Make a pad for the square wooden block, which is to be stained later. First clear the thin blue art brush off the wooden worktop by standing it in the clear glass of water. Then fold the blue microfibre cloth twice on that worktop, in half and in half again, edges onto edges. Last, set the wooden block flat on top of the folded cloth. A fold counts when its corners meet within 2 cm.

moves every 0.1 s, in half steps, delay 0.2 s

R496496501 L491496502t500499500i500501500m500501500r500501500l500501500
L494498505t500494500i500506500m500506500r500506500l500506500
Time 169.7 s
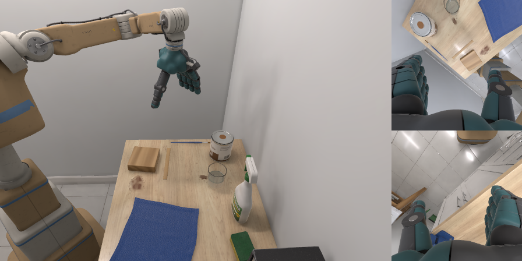C539 R404662262500600500565500576157t500404681i543593684m514593684r486593684l457593684e337620306 L485619456499600501435501424157t500597680i543407683m514407683r486407683l457407683e430575514

L495502507t500488500i500512500m500512500r500512500l500512500
R496498501 L497502508t500488500i500512500m500512500r500512500l500512500
Lt500490500i500511500m500511500r500511500l500511500
Lt500490499i500511500m500511500r500511500l500511500
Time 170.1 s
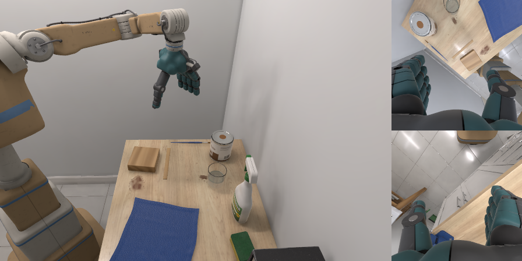C539 R404662262500600500565500576157t500404681i543593684m514593684r486593684l457593684e337620306 L485619456499600501435500424152t500591681i543413684m514413684r486413684l457413684e430575514

Lt500490500i500511500m500511500r500511500l500511500
Lt500490500i500511500m500511500r500511500l500511500
Lt500490500i500511500m500511500r500511500l500511500
Lt500490500i500511500m500511500r500511500l500511500
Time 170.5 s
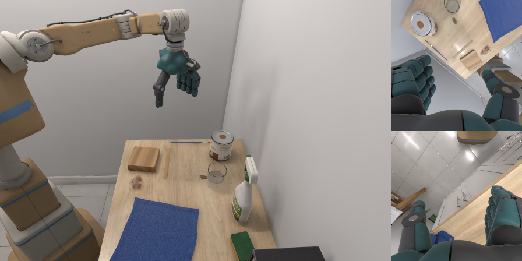C539 R404662263500600500565500576157t500404681i543593684m514593684r486593684l457593684e337620306 L485620457499600501435500424123t500577681i543429684m514429684r486429684l457429684e430575514

L491494505t500490500i500511500m500511500r500511500l500511500
L487492506t500490500i500511500m500511500r500511500l500511500
Lt500490500i500511500m500511500r500511500l500511500
Lt500490500i500511500m500511500r500511500l500511500
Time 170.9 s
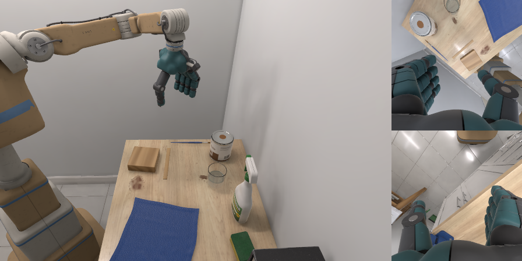C539 R404662262500600500565500576157t500404681i543593684m514593684r486593684l457593684e337620306 L485619457499600501435500424099t500567681i543442684m514442684r486442684l457442684e430575515

Lt500490500i500512500m500512500r500512500l500512500
Lt500490500i500512500m500512500r500512500l500512500
Lt500489500i500512500m500512500r500512500l500512500
Lt500489499i500513499m500513499r500513499l500513499
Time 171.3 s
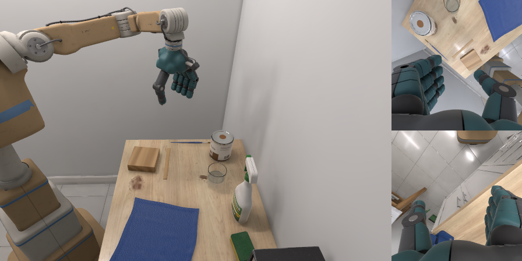C539 R404662262500600500565500576157t500404681i543593684m514593684r486593684l457593684e337620306 L484619457499600501435501424075t500557681i543456684m514456684r486456684l457456684e429573515

L491498502t500489499i500513499m500513499r500513499l500513499
L492500499497500500500t500488500i500506500m500506500r500506500l500506500
L490502495493498501500t500488500i500505500m500505500r500505500l500505500
L488502489491498502500t500488500i500503500m500503500r500503500l500503500
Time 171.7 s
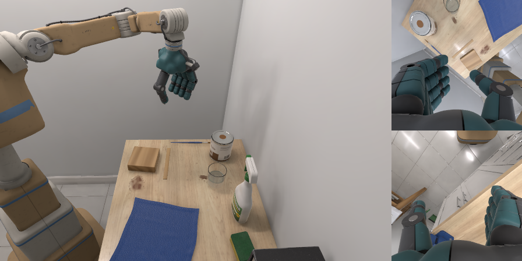C539 R404662262500600500565500576157t500404681i543593684m514593684r486593684l457593684e337620306 L484619457499600501435500424049t500546680i543471683m514471683r486471683l457471683e429573515

L485504483490496504500t500488500
L483506478487496503500t500495498i500503499m500503499r500503499l500503499
L482506473483494505500t500498500i500501500m500501500r500501500l500501500
L479506468480492507500t500498499
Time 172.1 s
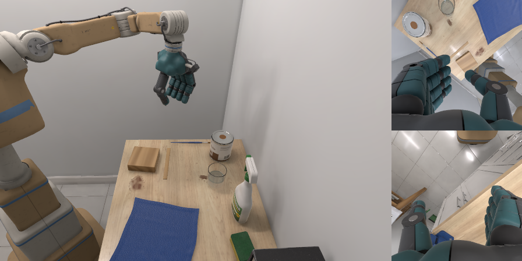C539 R404662262500600500565500576157t500404681i543593684m514593684r486593684l457593684e337620306 L483621453497600494437494423033t500533681i543474683m514474683r486474683l457474683e428573516

L478506463478490509500t500491498i500502500m500502500r500502500l500502500
L477504459475488508500t500498500i500499500m500499500r500499500l500499500
L476502455472486511500t500498500i500501500m500501500r500501500l500501500
L475498453469482514500t500493498i500503499m500503499r500503499l500503499
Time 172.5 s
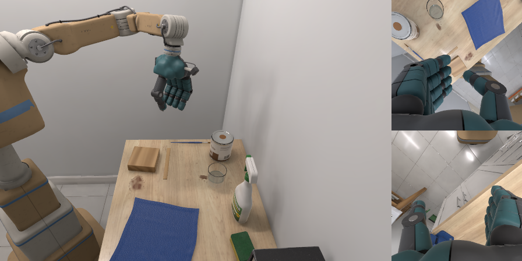C539 R404662262500600500565500576157t500404681i543593684m514593684r486593684l457593684e337620306 L480623444493598479442479421027t500529679i543476683m514476683r486476683l457476683e427572517

L476494449468478515500t500499500i500501500m500501500r500501500l500501500
L478488448466474516500t500501501i500498500m500498500r500498500l500498500
L482484446466472519500
L489480448466468522500
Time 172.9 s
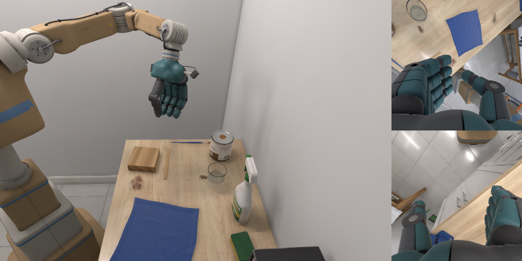C539 R404662262500600500565500576157t500404681i543593684m514593684r486593684l457593684e337620306 L476624432488590457457456421024t500526679i543477683m514477683r486477683l457477683e425568519

L498476449465462523500
L507472454464456526500
L515472460466452528500
L528472468467448529500
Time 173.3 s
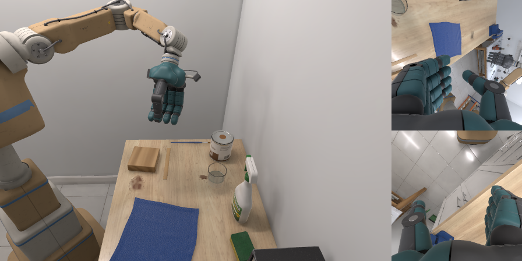C539 R404662262500600500565500576157t500404681i543593684m514593684r486593684l457593684e337620306 L477620419489574433486433427028t500528680i543474683m514474683r486474683l457474683e423566520

L540474478467442532500
L553476491467436535500
L564480503469432538500
L571484514468428542500
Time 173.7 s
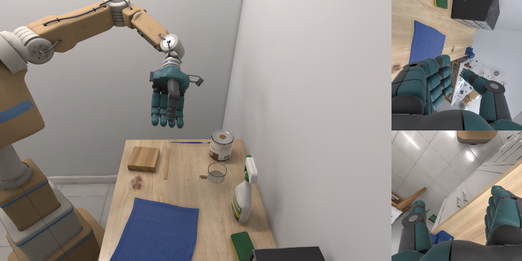C539 R404662263500600500565500576157t500404681i543593684m514593684r486593684l457593684e337620306 L486616411505554416529419449028t500528680i543474683m514474683r486474683l457474683e421562521

L576488526463422549500
L574490536460418557500
L567494545452418564500
L555500550446418569500
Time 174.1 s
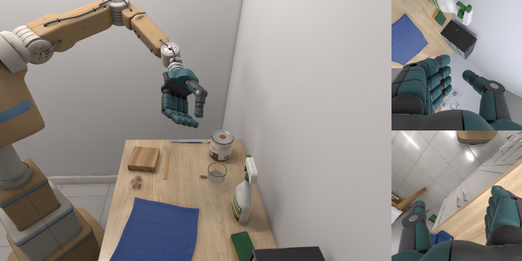C539 R404662262500600500565500576157t500404681i543593684m514593684r486593684l457593684e337620306 L505614413537539416571430498028t500528680i543474683m514474683r486474683l457474683e420561522

L541510552441418576500
L525520553438420581500
L515534556434420585500
L516544566431416585500
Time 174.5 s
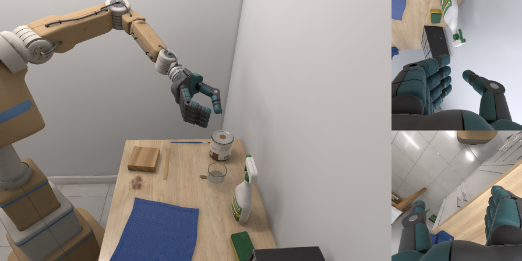C539 R404662263500600500565500576157t500404681i543593684m514593684r486593684l457593684e337620306 L519617422565535433575486565028t500528680i543474683m514474683r486474683l457474683e419566523

L519548576434412582500
L526548587439410575500
L525546589442410570500
L519546585445410565500
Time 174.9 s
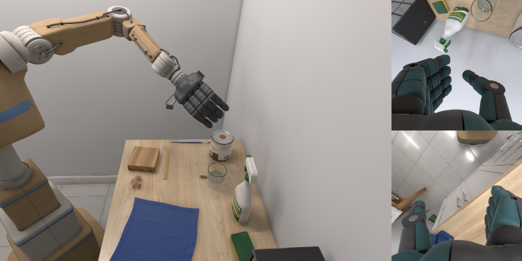C539 R404662262500600500565500576157t500404681i543593684m514593684r486593684l457593684e337620306 L525628437575550458508556582028t500528680i543474683m514474683r486474683l457474683e420574525

L504550571448412562500
L488554553449414561500
L471554536454418559500
L455550518458424561500
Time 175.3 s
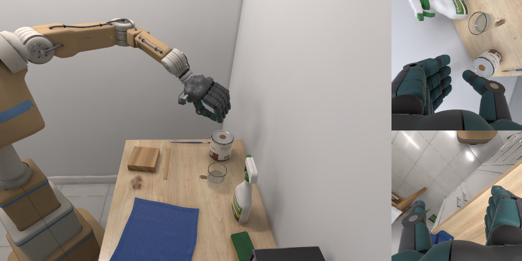C539 R404662263500600500565500576157t500404681i543593684m514593684r486593684l457593684e337620306 L529640454566573481434568533028t500528680i543474683m514474683r486474683l457474683e422584523

L445544504463430561500
L439536495469436559500
L441528493477440555500
L448522501483442547500
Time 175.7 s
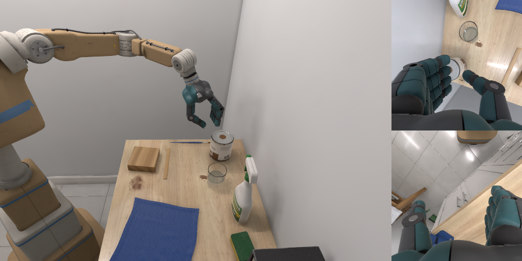C539 R404662262500600500565500576157t500404681i543593684m514593684r486593684l457593684e337620306 L521650458541590486410538476028t500528680i543474683m514474683r486474683l457474683e426595517

L457518511489444539500
L467514526494446532500
L478512538498448525500
L486512547502450520500
